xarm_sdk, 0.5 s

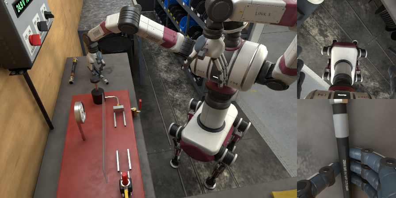R 370 -705 18, -1 0 -100, 93 -37 -1, 9, tips 0 -16 144, 23 11 146, 0 11 146, -23 11 146. L 460 0 333, 0 0 -100, 0 -100 0, 126, tips 0 76 145, 23 -74 147, 0 -74 147, -23 -74 147. Camera 1071 182 751, -61 -43 -67, -57 82 0
right.set_servo_cartesian([370.2, -704.8, 17.8, -179.7, 0.1, 68.2])
right.set_gripper_position(63)
right.move_thumb(0.0, -15.8, 144.4)
right.move_index(23.0, 11.3, 146.1)
right.move_middle(0.0, 11.3, 146.1)
right.move_ring(-23.0, 11.3, 146.1)
left.set_servo_cartesian([460.3, 0.1, 332.9, 180.0, 0.0, 0.0])
left.set_gripper_position(850)
left.move_thumb(0.0, 75.7, 144.9)
left.move_index(23.0, -74.0, 146.6)
left.move_middle(0.0, -74.0, 146.6)
left.move_ring(-23.0, -74.0, 146.6)

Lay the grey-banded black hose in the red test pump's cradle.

right.set_servo_cartesian([370.9, -704.6, 46.8, -179.7, 0.1, 68.2])
right.set_gripper_position(0)
right.move_thumb(0.0, 3.7, 135.4)
right.move_index(23.0, 0.7, 142.0)
right.move_middle(0.0, 0.7, 142.0)
right.move_ring(-23.0, 0.6, 142.0)
left.set_servo_cartesian([460.2, 0.0, 332.8, 180.0, 0.0, 0.0])
